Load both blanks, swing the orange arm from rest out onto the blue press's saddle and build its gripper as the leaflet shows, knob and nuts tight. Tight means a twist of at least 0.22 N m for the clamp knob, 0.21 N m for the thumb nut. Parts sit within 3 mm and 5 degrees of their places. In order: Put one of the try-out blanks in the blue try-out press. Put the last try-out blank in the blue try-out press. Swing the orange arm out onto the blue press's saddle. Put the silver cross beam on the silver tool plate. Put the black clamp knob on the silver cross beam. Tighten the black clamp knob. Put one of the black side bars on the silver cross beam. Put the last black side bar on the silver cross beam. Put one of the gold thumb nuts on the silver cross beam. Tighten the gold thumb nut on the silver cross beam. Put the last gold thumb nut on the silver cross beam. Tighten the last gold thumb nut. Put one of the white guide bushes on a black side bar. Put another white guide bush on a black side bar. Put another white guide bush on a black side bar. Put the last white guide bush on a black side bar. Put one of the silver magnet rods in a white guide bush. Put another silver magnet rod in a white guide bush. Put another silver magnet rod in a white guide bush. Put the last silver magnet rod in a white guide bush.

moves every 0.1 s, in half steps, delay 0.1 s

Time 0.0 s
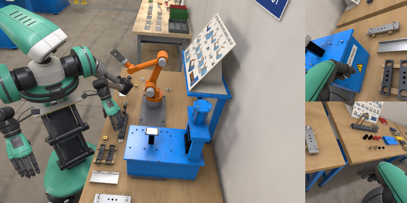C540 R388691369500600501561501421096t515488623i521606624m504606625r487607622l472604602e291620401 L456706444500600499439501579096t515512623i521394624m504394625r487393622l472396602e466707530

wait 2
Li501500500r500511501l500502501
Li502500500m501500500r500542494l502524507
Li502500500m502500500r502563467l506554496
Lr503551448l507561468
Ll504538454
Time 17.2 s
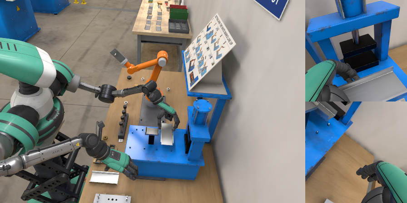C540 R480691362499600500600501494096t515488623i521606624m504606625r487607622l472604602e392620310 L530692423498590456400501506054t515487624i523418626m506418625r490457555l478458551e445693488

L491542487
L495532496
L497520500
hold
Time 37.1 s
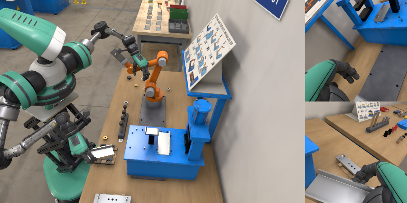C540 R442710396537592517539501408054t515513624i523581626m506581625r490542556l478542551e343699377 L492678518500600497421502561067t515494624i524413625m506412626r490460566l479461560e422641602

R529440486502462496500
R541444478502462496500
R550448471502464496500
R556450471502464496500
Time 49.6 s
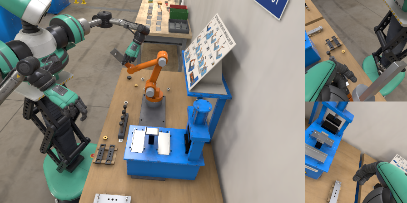C540 R435639388500600500597500474066t515506625i523587626m506587625r490540566l479539559e348643372 L467666544465589531527478594041t515492624i515415625m506456574r490460566l478461560e428622602

L497508502
hold
hold
Lt500497500i500503500
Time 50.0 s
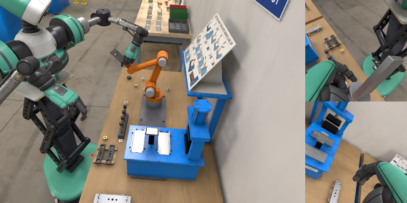C540 R435639388500600500597500474066t515506625i523587626m506587625r490540566l479539559e348643372 L465668545465589530527479594041t515492624i515415625m506456574r490460566l478461560e426619603

L500498500t500492500i500508500
Lt500488500i500512500
Lt500489500i500512500
Lt500491500
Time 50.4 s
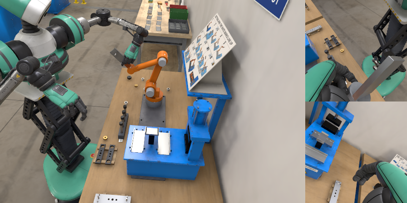C540 R435639388500600500597500474066t515506625i523587626m506587625r490540566l479539559e348643372 L465668545465589530527479594029t515483625i515423626m506456574r490460566l478461560e426619603

Lt500496499i500507499
Lt501481495i502522494m500500498r500500498l501500498
Lt503467489i505535487m500500497r500500497
Lt504463487i506538485m500500497l501500497
Lt504461486i506539484m500500497r500500497l501500497
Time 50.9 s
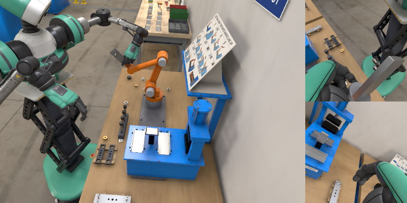C540 R435639388500600500597500474066t515506625i523587626m506587625r490540566l479539559e348643372 L465669545465589530527479594025t515481624i516426625m506456572r490460564l479461558e426619603

Lm500500497r500500497
Li507539485m500500497r500500497l500500498
Lm500500497r500500497l500500498
hold
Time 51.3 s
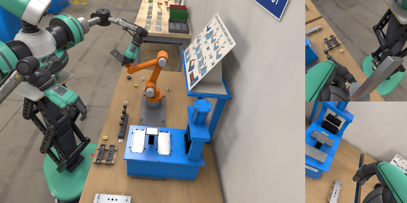C540 R434639388500600500597499474066t515506625i523587626m506587625r490540566l479539559e348643372 L465668545465589531528478594025t514481624i514426625m507456568r491460560l479461555e426619603

L502498496500496500500m500500497r500499497l500499498
L503498470501482502500
L505498442500468503500m500500497l500499498
L510498426500462503500
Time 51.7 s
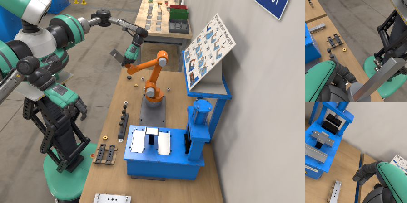C540 R434639389500600500597499474066t515506625i523587626m506587625r490540566l479539559e348643372 L465669541462588528519478596026t515482624i516427625m507456565r491459557l479460553e427620602

L515498422500460503500m500499498r499499499l500499499
L520498423500458503500
L526500427498458504500
L531500430498458504500i505537485r500498499l500499499
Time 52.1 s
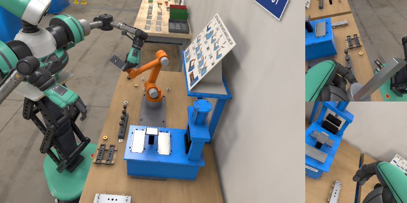C540 R434639388500600500597499474066t515506625i523587626m506587625r490540566l479539559e348643372 L468669526453587516492477597026t515482624i516427625m507455563r490459556l478459551e431626600

L535500432497458502500
L539500434497458502500
L544500438498458504500
L549502442497458502500
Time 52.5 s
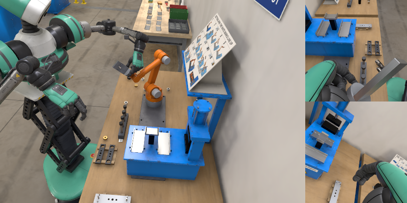C540 R434639389501600500597499474066t515506625i523587626m506587625r490540566l479539559e348643372 L475668512448585500464478591026t515482624i515428625m507455563r490457556l478458551e435633595

L551502445498458501500
L555502450498458501500
L559502452497458502500
L562504457497458502500
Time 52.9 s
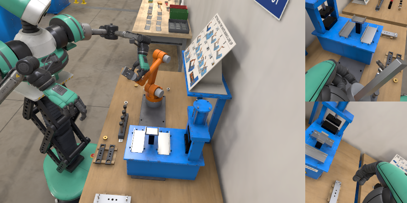C540 R434639388501600500597499474066t515506625i523587626m506587625r490540566l479539559e348643372 L485668500448584483439478576027t515483624i515428625m507455563r490457556l478458551e440638589

L564504463496458501500
L565504467496458501500
L569504472496458501500
L572504477496458501500
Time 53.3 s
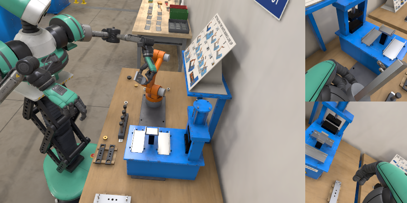C540 R434639388501600500597499474066t515506625i523587626m506587625r490540566l479539559e348643372 L499668492454582466420478555027t514483624i515428625m507455563r490457556l478458551e444642583

L570504481497458500500
L564506485498460497500
L556506489500462493500
L540510490505464486500
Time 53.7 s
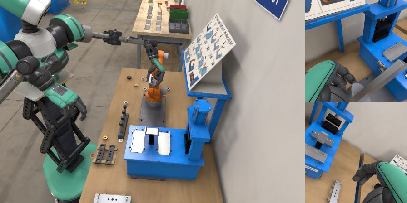C540 R434639388501600500597499474066t515506625i523587626m506587625r490540566l479539559e348643372 L512668489464581454408479533027t514483624i515429625m507455563r490457556l478458551e447644578

L523512488510468480500
L509514488515470474500t506458486i505534487
L505518486518474470500i505530488
L503522483516476468500
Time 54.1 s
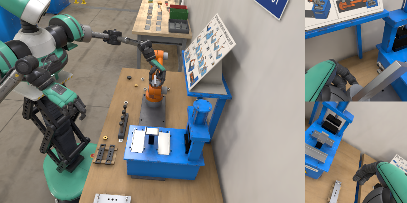C540 R434638389501600500597499474066t515506625i523587626m506587625r490540566l479539559e348643372 L517669488490589455401492507027t514485624i517433624m507455563r490457556l478458551e447643578

L503516488515478467500i504526489e501508494
L501520487518480467500i504524490e505510486
L499522486520480466500
L500526483520482466500
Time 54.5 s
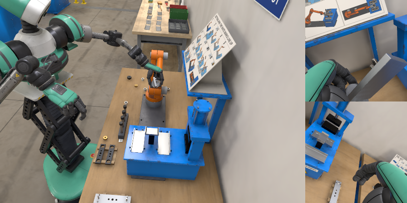C540 R434639389501600500597499474066t515506625i523587626m506587625r490540566l479539559e348643372 L518671487518592466402517493025t516485624i515436624m506454561r490457556l478458551e447645578

L498528484518484464500
R505502496 L499530486518486464500t503458487i504523491
L498530487518488464500t502459487i505527488
L499532488517488463500
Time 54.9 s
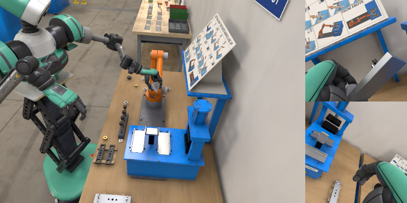C540 R434639388501600500597499474066t515506625i523587626m506587625r490540566l479539559e348643372 L518673485545587482411543486025t517484624i515436624m507454561r490457556l478458551e448649573

L499534488518490460500
L500534490518494460500t502461488i503526488
L501534492519496461500
L500536493519496461500t502460487i501528487e496522478
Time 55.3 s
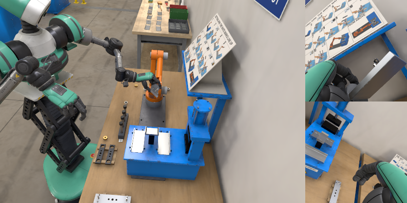C540 R434639388501600500597499474066t515506625i523587626m506587625r490540566l479539559e348643372 L518675484566575494425565487024t517484624i519436625m507454561r490457556l478458551e447655568

L502536493518498460500t502459486i497528486e497520480
L502534496518502460500
L503534498518502460500
L503534500518502460500
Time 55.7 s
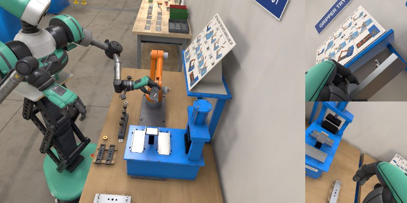C540 R434639388501600500597499474066t515506625i523587626m506587625r490540566l479539559e348643372 L518678484587550505450587497024t515483624i519436625m506454561r490457556l478458551e447659564

L504534502518504460500
L505534504520506460500
L506534505519508461500t504460487i502528487
L508534507519510461500t504461488i502527488
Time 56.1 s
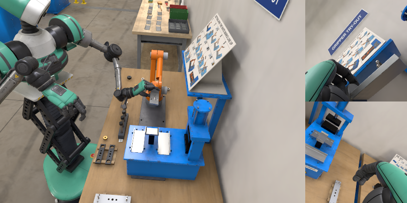C540 R434639388501600500597499474066t515506625i523587626m506587625r490540566l479539559e348643372 L518680483597522508478597511024t514484624i518435625m507454561r490457556l478458551e446662560

L507532510517512463500
L509528508511510477500t503463489i502526488
Lt503465490i503526489
Lt502467491i503525490
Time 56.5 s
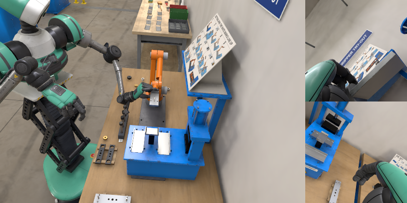C540 R433639388501600500597499474066t515506625i523587626m506587625r490540566l479539559e348643372 L517680483600501504498598520025t515482624i516433625m506453562r490457556l478458551e445664558

Lt502469492i502524491
Lt501477495i500519494m500501500
L510520503498502501500t500492499i501507499m500500501
L507518502494500502500t500501500i502500500
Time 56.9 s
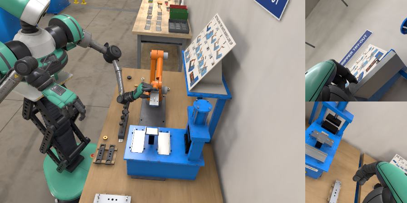C540 R433639388501600500597499474066t515506625i523587626m506587625r490540566l479539559e348643372 L517681483600501504498598520025t517482624i517432626m506453562r490457556l478458551e445664558

L506514501491500502500t500502500i501500500e500502490
L503510500490502503500t500503499i501500499
L500506500489502505500t500503499i501501499
L498502501490500507500t500504500i500497500m500501501r500501502l500501501
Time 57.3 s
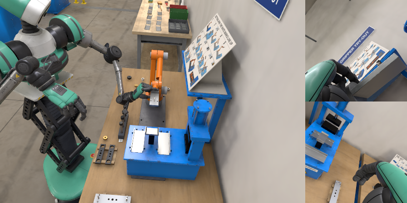C540 R434639388501600500597499474066t515506625i523587626m506587625r490540566l479539559e348643372 L516681483600504504495599513030t516484624i519427626m506452563r490457556l478458551e445664557

L499500506496496518500t499505500i498491499m500503504r500504504l501503503
L502498509500494530500i497490499m500505508r500501505l500501504
L504496512502494536500t499501500i496493499m500503508r500501503l500501503
L507496512504494539500i497499500m500503510r500499505l501501506
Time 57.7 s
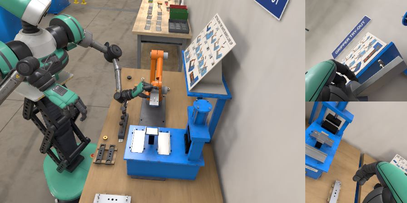C540 R434639388500600500597500474066t515506625i523587626m506587625r490540566l479539559e348643372 L516682484598521506479597510037t516489624i517418625m506456567r490459560l478460554e445663560

L509496513504492539500m500502510
L511498512504492539500i500502500m500500509e507476520
L510498510504494539500m499498507r500500502
L505498511503494538500m499497503
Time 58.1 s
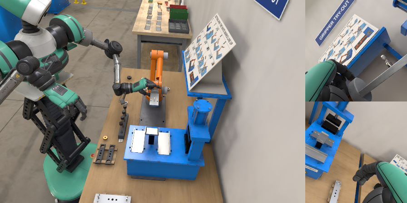C540 R435639388500600500597500474066t515506625i523587626m506587625r490540566l479539559e348643372 L516682487587548512451587511035t515488624i515419625m507459575r490459564l479461559e446659565

L504500509503496525500r500501501
Lm500498501r500501501
hold
hold
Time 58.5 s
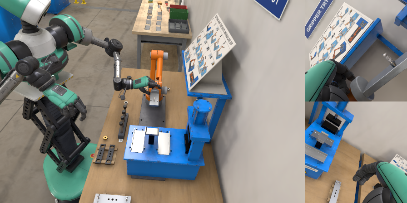C540 R434639388501600500597499474066t515506625i523587626m506587625r490540566l479539559e348643372 L516681488579559514439579511036t515488624i515419625m506456576r490460566l479461559e446657567

Lt500497500i500503500m500500499
Lt500492500i500508500
Lt500488500i500512500m500500499
Lt500489500i500512500m500501499
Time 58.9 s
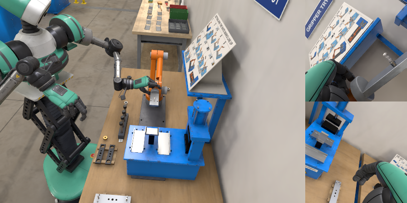C540 R434639388500600500597500474066t515506625i523587626m506587625r490540566l479539559e348643372 L517682488579559515439579511029t515483624i515424625m506456575r490460566l479461559e446657567

Lt500490500i500512500
Lt500491500i500511500
Lt500491500i500505500
Lt500495498i501508497
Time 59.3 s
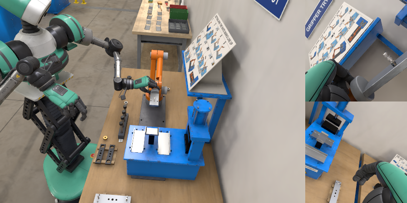C540 R435639388500600500597500474066t515506625i523587626m506587625r490540566l479539559e348643372 L517682488579559515439579511013t515474625i515435626m506457574r490460566l479461559e446657567

Lt502481493i504522491m500500498r500500497l500499498
Lt503468486i506534483m500500497l500500497
Lt504465485i507535482m500500497r500500497
Li506535482m500500497r500500497l501500498
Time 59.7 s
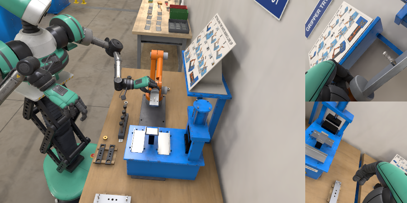C540 R435639388500600500597500474066t515506625i523587626m506587625r490540566l479539559e348643372 L517682488579560515439578511010t516471624i516437625m506456571r490460564l479461558e446657567

Lt503466485i506534483m500500497r500500497l501499498
Lm500500497r500500497l501499498
Lm500500497r500500497l500500498
Lm500500497l500500498
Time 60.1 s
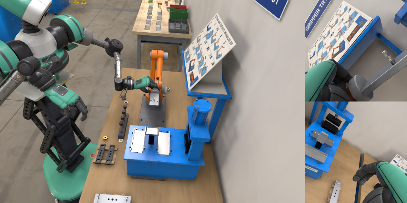C540 R435639388500600500597500474066t515506625i523587626m506587625r490540566l479539559e348643372 L518682488579560515439578511007t516469623i516439624m506455566r490460560l479460554e446657567

Lm500500497r500499497l500500498
hold
L494488495497500500500
L493462488486498501500r499499499l500499499
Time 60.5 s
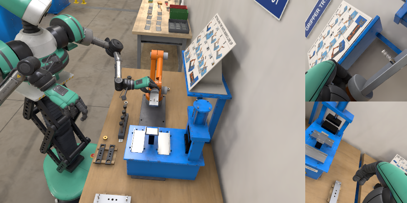C540 R435639388500600500597500474066t515506625i523587626m506587625r490540566l479539559e348643372 L518683489579560515439578511006t516469623i516440624m506455563r491459557l479460552e446657567

L495430479473498500500
L494404475466498498500
L493396478466496498500i506528484r500498499l500499499e514482492
L491386484464494499500e515480494
